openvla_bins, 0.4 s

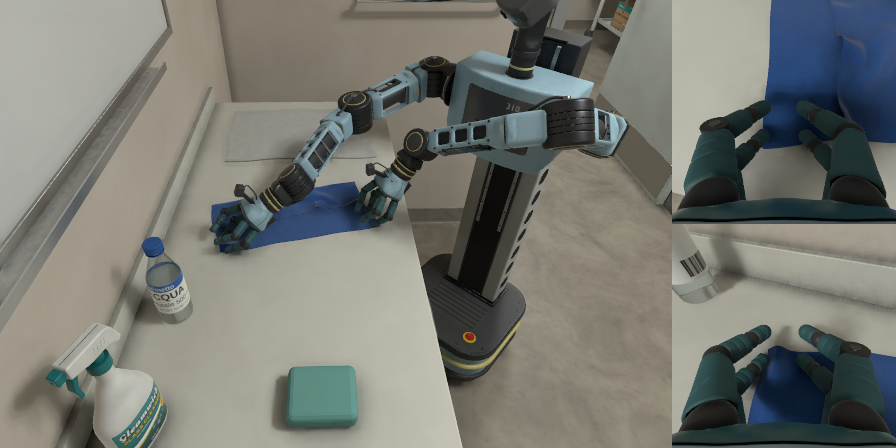R -270 33 1064, -80 60 7, -40 -61 69, 28, tips 19 -21 131, 19 23 131, -19 22 131, -19 -25 131. L 79 -25 1136, -55 72 42, -28 -63 72, 26, tips 19 20 131, 19 -22 131, -19 -24 131, -19 26 131. Camera 1657, 1 -75 -66

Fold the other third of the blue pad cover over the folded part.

127 126 132 128 128 128 32 128 133 128 128 124 128 128 124 128 128 132 127 125 125 130 128 128 128 25 128 123 128 128 133 128 128 132 128 128 124 128
